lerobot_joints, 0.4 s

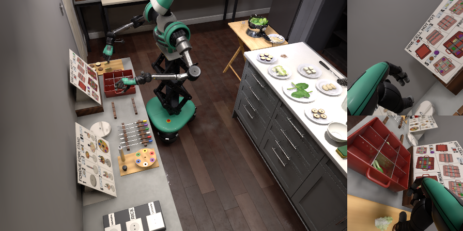R joints 29 51 -36 107 64 -56 -34, 494 -179 124, 25 -7 -97, 44 89 5, 23, tips 16 20 106, 16 74 107, 6 43 74, -10 40 66, -21 39 59. L joints -9 58 6 114 42 -19 2, 541 348 234, 67 0 -74, -70 34 -63, 31, tips 15 -24 124, 23 -70 125, 6 -70 125, -10 -40 66, -22 -38 59. Torso joints 331. Base. Camera 768 1719 1435, -29 -61 -74, -90 43 0
{"right_j1.pos": 28.9, "right_j2.pos": 51.1, "right_j3.pos": -35.7, "right_j4.pos": 107.4, "right_j5.pos": 64.1, "right_j6.pos": -55.7, "right_j7.pos": -34.4, "right_grip.pos": 24, "right_thumb_x.pos": 16.0, "right_thumb_y.pos": 20.4, "right_thumb_z.pos": 106.0, "right_index_x.pos": 16.4, "right_index_y.pos": 73.8, "right_index_z.pos": 107.5, "right_middle_x.pos": 6.3, "right_middle_y.pos": 43.3, "right_middle_z.pos": 74.1, "right_ring_x.pos": -9.5, "right_ring_y.pos": 40.2, "right_ring_z.pos": 66.3, "right_little_x.pos": -21.4, "right_little_y.pos": 39.2, "right_little_z.pos": 59.4, "left_j1.pos": -9.2, "left_j2.pos": 57.8, "left_j3.pos": 6.0, "left_j4.pos": 114.1, "left_j5.pos": 42.3, "left_j6.pos": -19.2, "left_j7.pos": 2.5, "left_grip.pos": 32, "left_thumb_x.pos": 15.0, "left_thumb_y.pos": -24.0, "left_thumb_z.pos": 124.3, "left_index_x.pos": 23.4, "left_index_y.pos": -69.8, "left_index_z.pos": 125.2, "left_middle_x.pos": 6.4, "left_middle_y.pos": -70.0, "left_middle_z.pos": 125.3, "left_ring_x.pos": -9.8, "left_ring_y.pos": -40.4, "left_ring_z.pos": 66.2, "left_little_x.pos": -21.5, "left_little_y.pos": -38.5, "left_little_z.pos": 59.0, "t1.pos": 330.8, "forward.pos": 0.0, "left.pos": 0.0, "turn_left.pos": 0.0}

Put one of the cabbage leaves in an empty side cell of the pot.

{"right_j1.pos": 28.9, "right_j2.pos": 51.0, "right_j3.pos": -35.7, "right_j4.pos": 107.4, "right_j5.pos": 64.1, "right_j6.pos": -55.7, "right_j7.pos": -34.3, "right_grip.pos": 66, "right_thumb_x.pos": 15.9, "right_thumb_y.pos": -9.2, "right_thumb_z.pos": 123.8, "right_index_x.pos": 15.1, "right_index_y.pos": 102.0, "right_index_z.pos": 125.2, "right_middle_x.pos": 6.3, "right_middle_y.pos": 43.7, "right_middle_z.pos": 73.6, "right_ring_x.pos": -9.5, "right_ring_y.pos": 40.3, "right_ring_z.pos": 66.4, "right_little_x.pos": -21.3, "right_little_y.pos": 39.2, "right_little_z.pos": 59.5, "left_j1.pos": -9.2, "left_j2.pos": 57.8, "left_j3.pos": 6.0, "left_j4.pos": 114.1, "left_j5.pos": 42.3, "left_j6.pos": -19.2, "left_j7.pos": 2.5, "left_grip.pos": 32, "left_thumb_x.pos": 15.0, "left_thumb_y.pos": -24.2, "left_thumb_z.pos": 124.3, "left_index_x.pos": 23.4, "left_index_y.pos": -69.6, "left_index_z.pos": 125.2, "left_middle_x.pos": 6.4, "left_middle_y.pos": -69.3, "left_middle_z.pos": 125.2, "left_ring_x.pos": -9.8, "left_ring_y.pos": -40.5, "left_ring_z.pos": 65.7, "left_little_x.pos": -21.3, "left_little_y.pos": -38.5, "left_little_z.pos": 59.1, "t1.pos": 330.8, "forward.pos": 0.0, "left.pos": 0.0, "turn_left.pos": 0.0}
